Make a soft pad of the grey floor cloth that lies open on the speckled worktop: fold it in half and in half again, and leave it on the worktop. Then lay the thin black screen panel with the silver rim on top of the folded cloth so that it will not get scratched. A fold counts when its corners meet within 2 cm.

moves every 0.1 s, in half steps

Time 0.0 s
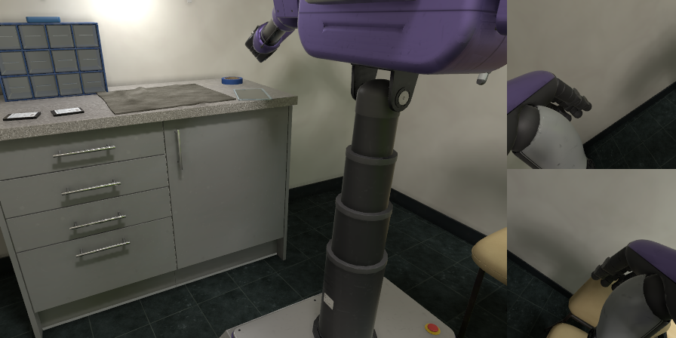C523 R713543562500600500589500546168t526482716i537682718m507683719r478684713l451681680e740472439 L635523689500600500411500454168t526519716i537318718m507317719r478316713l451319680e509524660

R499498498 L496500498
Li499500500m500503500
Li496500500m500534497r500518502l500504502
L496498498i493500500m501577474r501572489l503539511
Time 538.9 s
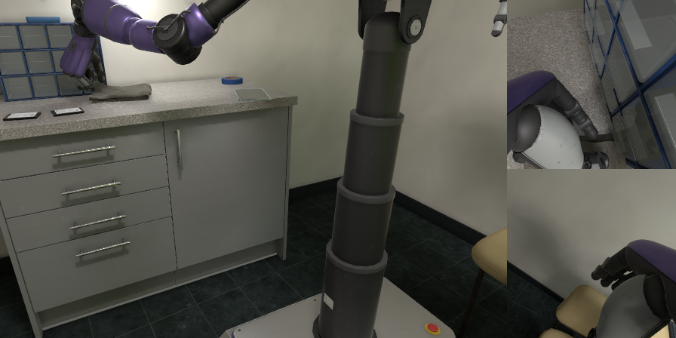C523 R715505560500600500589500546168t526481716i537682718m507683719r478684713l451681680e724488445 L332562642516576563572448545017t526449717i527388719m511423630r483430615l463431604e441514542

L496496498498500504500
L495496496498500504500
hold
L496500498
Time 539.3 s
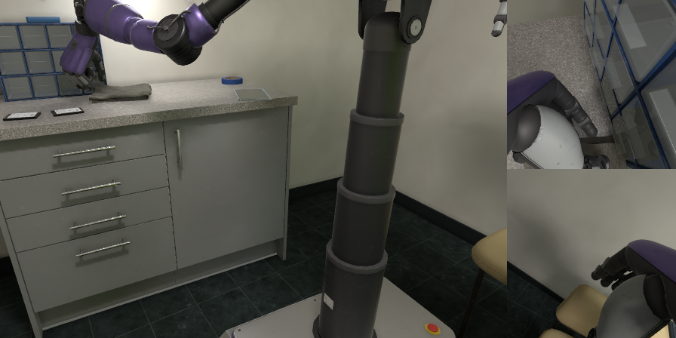C523 R715505560500600500589500546168t526481716i537682718m507683719r478684713l451681680e724488445 L332561642514577562574451546021t526452717i527385719m511423630r483430615l463431604e442515541

hold
Lm499501500
Li500499500
hold
L498502504i500499500m499500500
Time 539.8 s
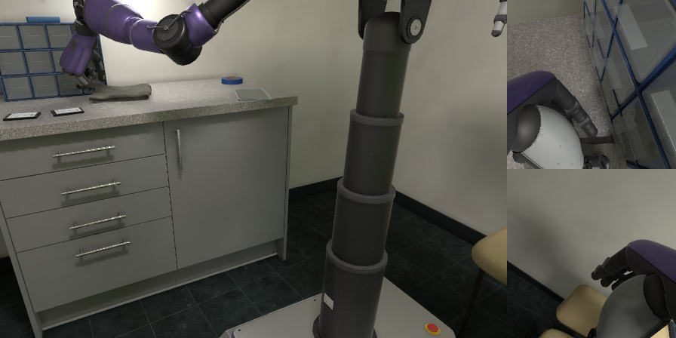C523 R715505560500600500589500546168t526481716i537682718m507683719r478684713l451681680e724488445 L332561642514577562574450546021t526452717i527385719m511424630r483430615l463431604e442515541

L501502512502500499500i500499500
L503500518
L505500519502500499500i500499500m499500499
L502502516503500498500i501499500
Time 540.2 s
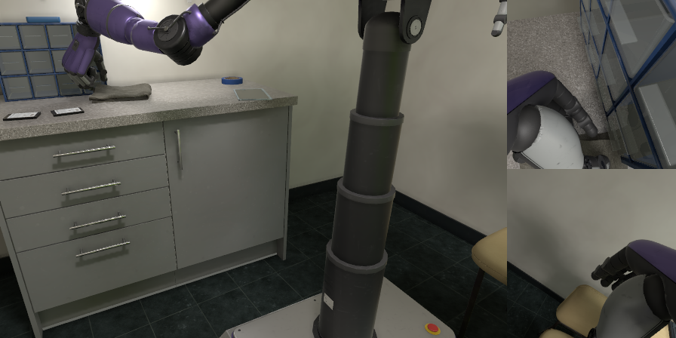C523 R715505560500600500589500546168t526481716i537682718m507683719r478684713l451681680e724488445 L333561645514576563573449545022t526452717i528385719m510423631r483430615l463431604e442515543

L500506510m498500500
L500510503m499501500
L500510500501500502500
L500508497
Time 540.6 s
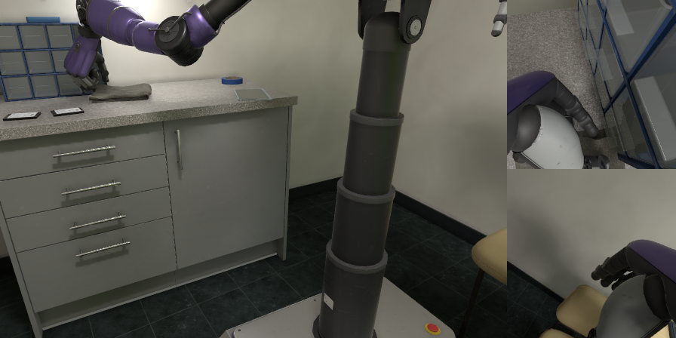C523 R714505560500600500589500546168t526481716i537682718m507683719r478684713l451681680e724488445 L334563647515576564573448545022t526452717i529385719m509424631r483430615l463431604e442516544

L502504496
L501502494i498499500
L501502494
L499502496m501500500
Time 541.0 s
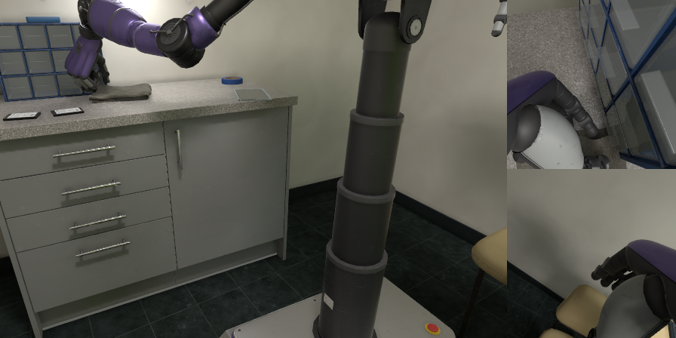C523 R715505560500600500589500546168t526481716i537682718m507683719r478684713l451681680e724488445 L335564646514576564573449545022t526452717i528385719m509424630r483430615l463431604e443517542

Li498499500
hold
Lm501500500
hold
L496502498
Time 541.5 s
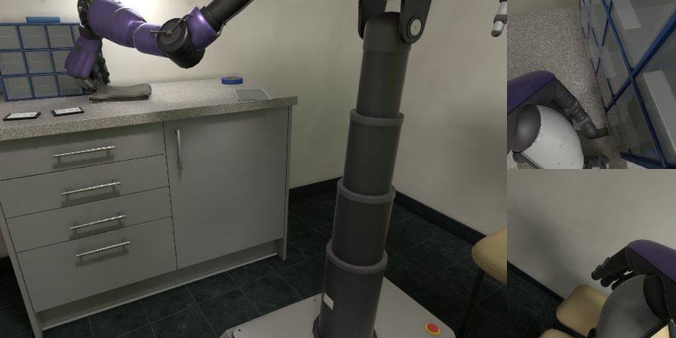C523 R715505560500600500589500546168t526481716i537682718m507683719r478684713l451681680e724488445 L335564646514576564573448544022t526452717i527384719m511424630r483430615l463431604e443517542

L494504499
L494504499
L496504498
L498504497
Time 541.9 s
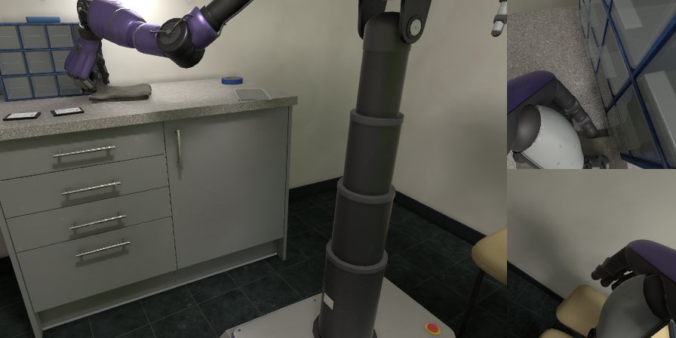C523 R714505560500600500589500546168t526481716i537682718m507683719r478684713l451681680e724488445 L334564646515575564573448544022t526452717i527384719m511424630r483430615l463431604e443517543

L499504496
L499502496
L502500496
L502500496499500498500
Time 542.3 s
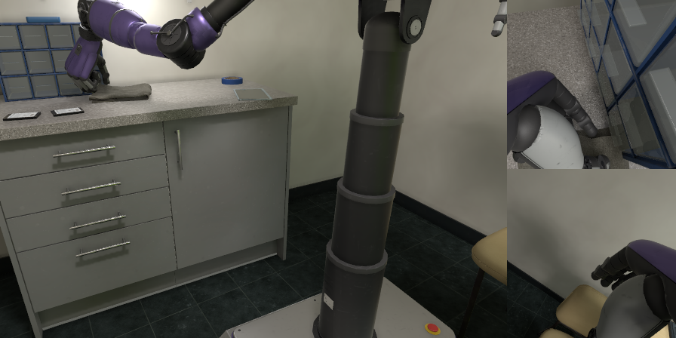C523 R714505560500600500589500546168t526481716i537682718m507683719r478684713l451681680e724488445 L335565645514576564573449545022t526452717i527384719m511424630r483430615l463431604e444518542

L499502496
L498500497
hold
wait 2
L499500498
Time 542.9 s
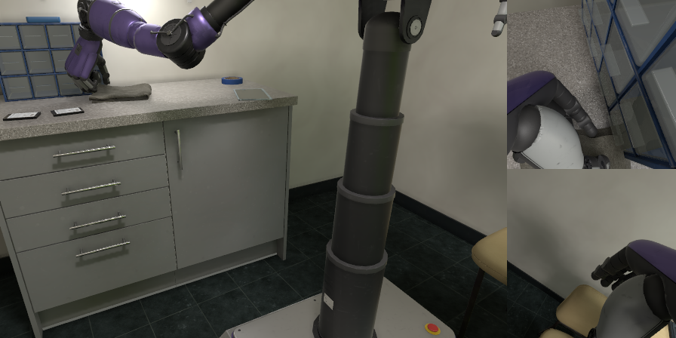C523 R715505560500600500589500546168t526481716i537682718m507683719r478684713l451681680e724488445 L335565644515576564573448545022t526452717i527384719m511424630r483430615l463431604e444518542

L500500497
L500502497
L500502497
L500500497
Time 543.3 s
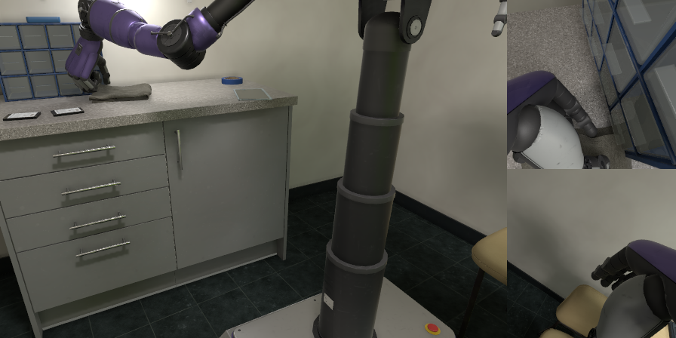C523 R715505560500600500589500546168t526481716i537682718m507683719r478684713l451681680e724488445 L336565644515576563573448545022t526452717i527384719m511424630r483430615l463431604e444518541

L500500497
L500500497
L500502497
hold
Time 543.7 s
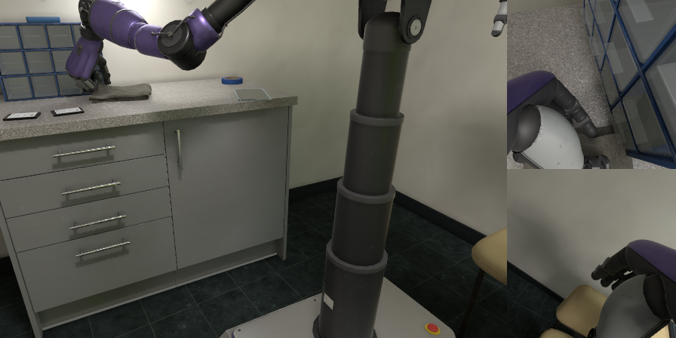C523 R715505560500600500589500546168t526481716i537682718m507683719r478684713l451681680e724488445 L336565643514576564573449545022t526452717i527384719m511424630r483430615l463431604e445519540

hold
hold
L495494496
L492490496
L488490494
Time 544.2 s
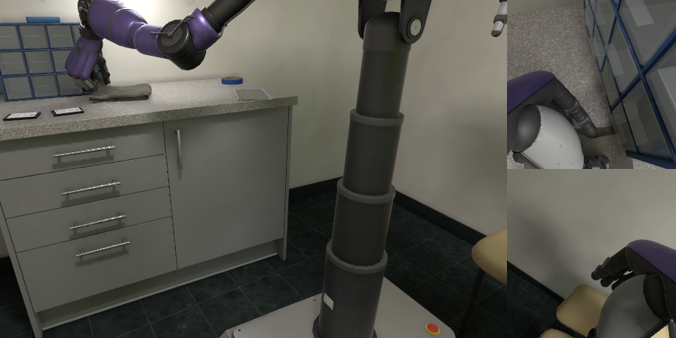C523 R715505560500600500589500546168t526481716i537682718m507683719r478684713l451681680e724488445 L336564643515576564573448545022t526452717i527384719m511424630r483430615l463431604e444518540

L484494495
L479496493
L478496494501502502500
L478500494508510504500
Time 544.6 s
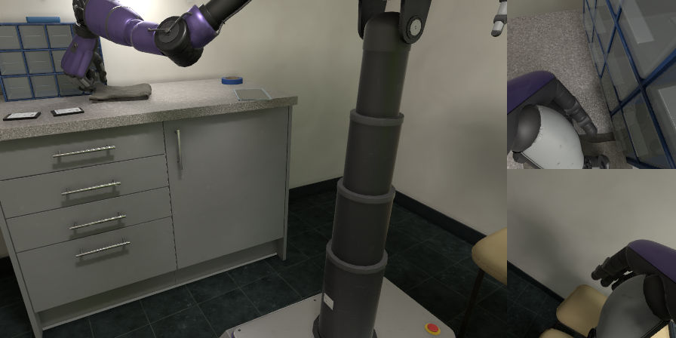C523 R714505560500600500589500546168t526481716i537682718m507683719r478684713l451681680e724488445 L333563642515576564573448544022t526452717i527384719m511424630r483430615l463431604e442516541

L481504495515518506500
L482508493518522507500
L484508495521524507500
L483506498522522508500
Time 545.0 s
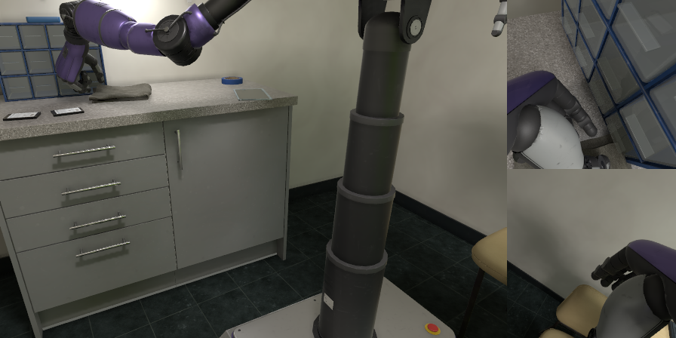C523 R715505560500600500589500546168t526481716i537682718m507683719r478684713l451681680e724488445 L330563642526568569581446523022t526452717i527384719m511424630r483430615l463431604e442515539

L484506499520520510500m499500500
L487506503513512507500
L489508506
L492508509i500500501
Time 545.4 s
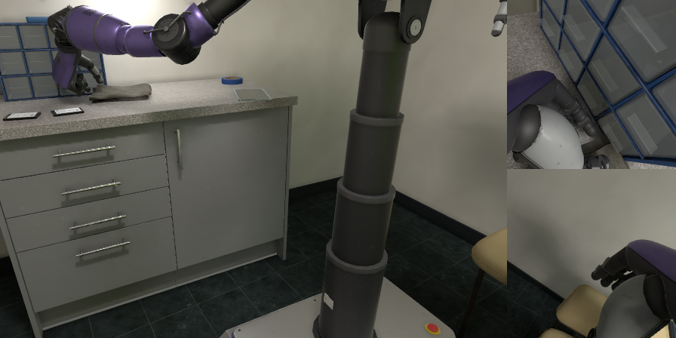C523 R714505560500600500589500546168t526481716i537682718m507683719r478684713l451681680e724488445 L328564643532561573585448507022t526452717i527384719m510424630r483430615l463431604e441514539

L492508509m499500500
L492506509i501501500
L493508508
L494506505m499500500
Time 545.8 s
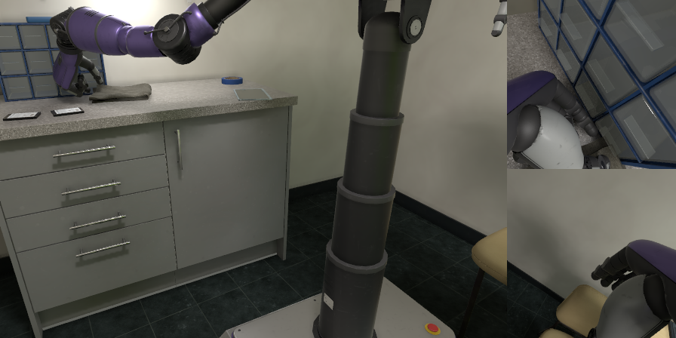C523 R714505560500600500589500546168t526481716i537682718m507683719r478684713l451681680e724488445 L327565646530562573585448508022t526452717i528384719m510424630r483430615l463431604e441514541

hold
Li501500500m498500500
hold
Li501499500m498500500
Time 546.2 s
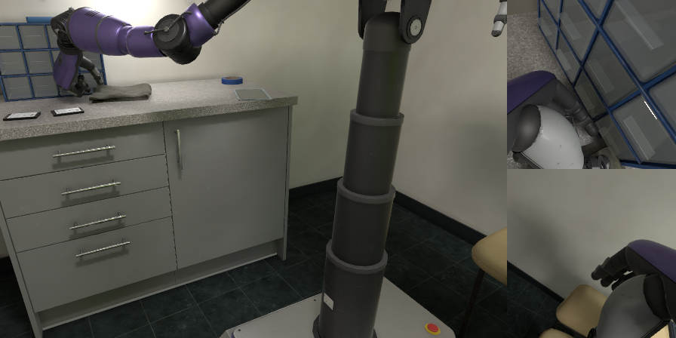C523 R715505560500600500589500546168t526481716i537682718m507683719r478684713l451681680e724488445 L327565646530562573585448509022t526452717i529385719m508424630r483430615l463431604e441514541

L498502501i501499500m498500500
L501502502i500499500
L502500503i500499500m498500500
L502500503
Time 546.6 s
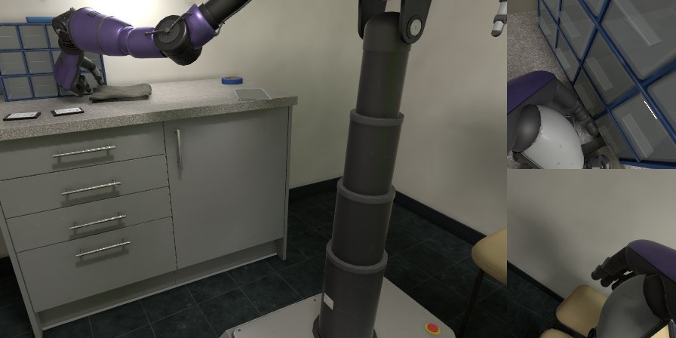C523 R715505560500600500589500546168t526481716i537682718m507683719r478684713l451681680e724488445 L328565646530562573585449509022t526452717i531385719m507424630r483430615l463431604e442515541

L501502502500502500500i500499500m498500500
L501504502i500499500m498500500
L501502502i500499500m498500500
L502500503i500499500m498500500
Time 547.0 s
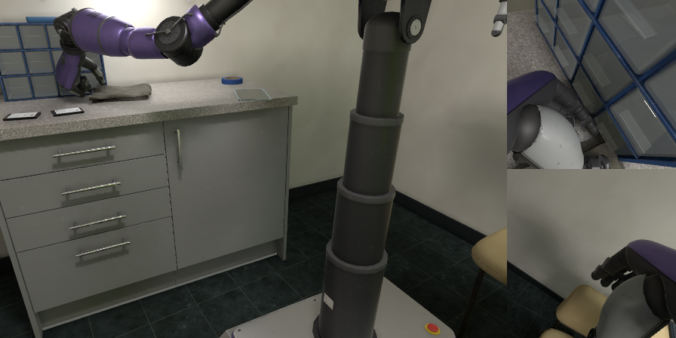C523 R714505560500600500589500546168t526481716i537682718m507683719r478684713l451681680e724488445 L329566647530562572585449509022t526452717i533385719m505424630r483430615l463431604e443516541

L501500504i498499500m499500500
L501502504i495499500m501500500
Li493499500m502500500
Li493499500
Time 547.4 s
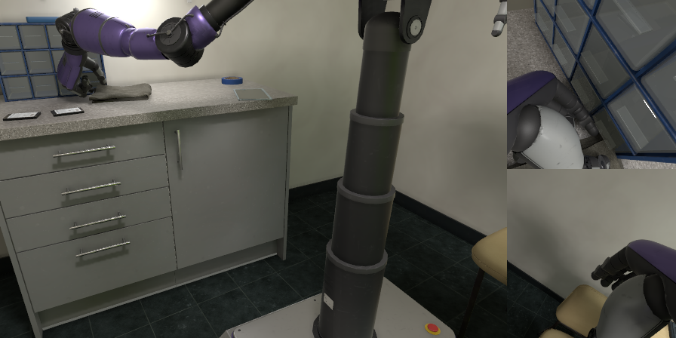C523 R715505560500600500589500546168t526481716i537682718m507683719r478684713l451681680e724488445 L330566648530562572585449509022t526452717i530383720m507425630r483430615l463431604e443517541

L496500498i496500500m501499500
Li499501500m501499501
hold
hold
L498502501m500499501
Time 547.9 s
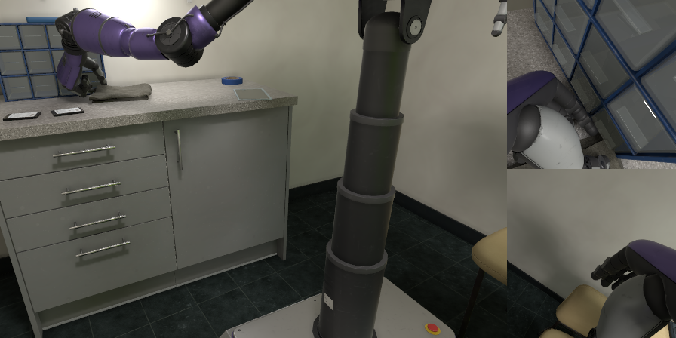C523 R715505560500600500589500546168t526481716i537682718m507683719r478684713l451681680e724488445 L330566648530562573585449508023t526452717i529382720m509425629r483430615l463431604e443516541

Lm501499501
L501500502
L501500502503500500500i498502499
L500500503m501499500
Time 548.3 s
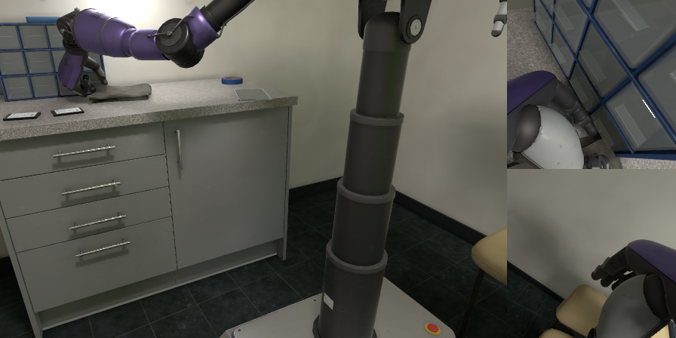C523 R715505560500600500589500546168t526481716i537682718m507683719r478684713l451681680e724488445 L331566648530562573585449508023t526452717i528382720m510424630r483430615l463431604e444517541

L500502503
Li499501500
Lm500500501
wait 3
L495498496
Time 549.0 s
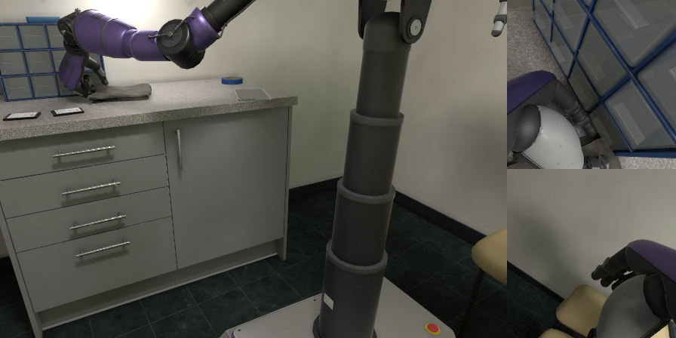C523 R715505560500600500589500546168t526481716i537682718m507683719r478684713l451681680e724488445 L331566649530561573586449508022t526452717i527383719m511424630r483430615l463431604e444518541

L492496493499500498500
L490496490
L490496490
L490498490
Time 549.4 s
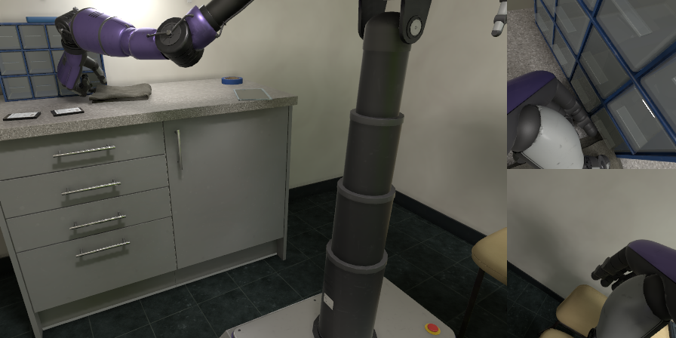C523 R715505560500600500589500546168t526481716i537682718m507683719r478684713l451681680e724488445 L330565647530561573585448508022t526452717i527383719m511424630r483430615l463431604e443516540

L490498490
L491496492
L491496492499502498500e506506498
hold
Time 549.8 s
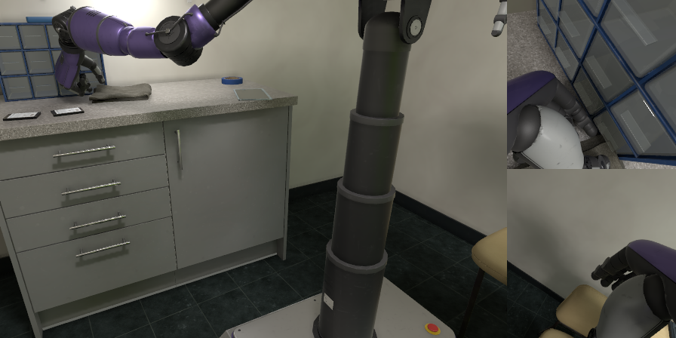C523 R715505560500600500589500546168t526481716i537682718m507683719r478684713l451681680e724488445 L329564646531561573585448508022t526452717i527383719m511424630r483430615l463431604e442515540

Li500501500
Lm499500500
hold
L496500495i500501500
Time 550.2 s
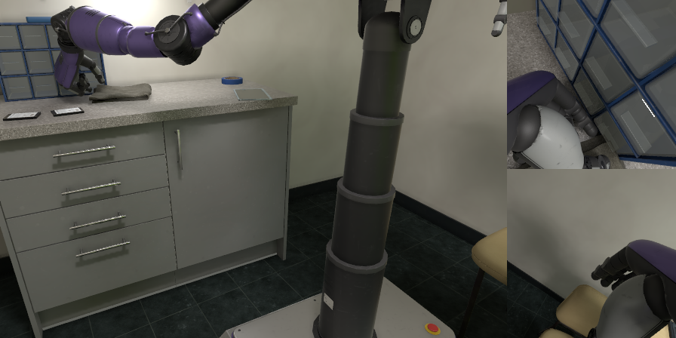C523 R715505560500600500589500546168t526481716i537682718m507683719r478684713l451681680e724488445 L329564646531561572585448508022t526452717i527383719m510424630r483430615l463431604e442515541

L497496490500498500500
L498490481i501500500m499500500
L500486477500500503500
L502486476498502504500
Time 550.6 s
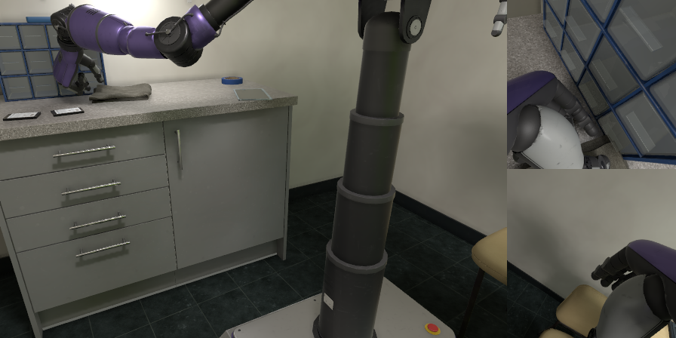C523 R714505560500600500589500546168t526481716i537682718m507683719r478684713l451681680e724488445 L329562643530562573585448509022t526452717i528384720m510424630r483430615l463431604e443516537

L507484479492508506500m499500500
L510480480485514509500
L513476485479518512500i501500500m498500500
L516476485477520513500
